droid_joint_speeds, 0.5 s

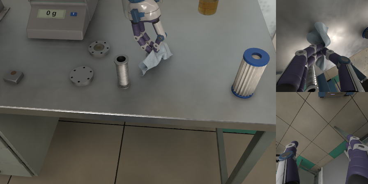R joints 117 0 66 0 -50 -90, 659 -225 92, 0 0 -100, 0 100 0, 126, tips 0 -75 146, 12 74 147, -12 74 147. L joints 114 29 61 7 -53 78, 635 401 74, 8 -27 -96, 30 -91 28, 0, tips 0 8 146, 12 -5 148, -12 -5 147. Torso joints 783. Camera 252 -32 565, 38 52 -77, 78 -63 -4

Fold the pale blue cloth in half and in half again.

[0.00, 0.00, 0.00, 0.00, 0.00, 0.00, 0.00, 0.000, 0.000, 0.000, 0.000, 0.000, 0.000, 0.000, 0.000, 0.000, -0.01, -0.39, 0.06, -0.65, 0.07, 0.77, 1.00, 0.000, 0.000, 0.000, 0.000, 0.000, 0.000, 0.000, 0.000, 0.000, 0.000]
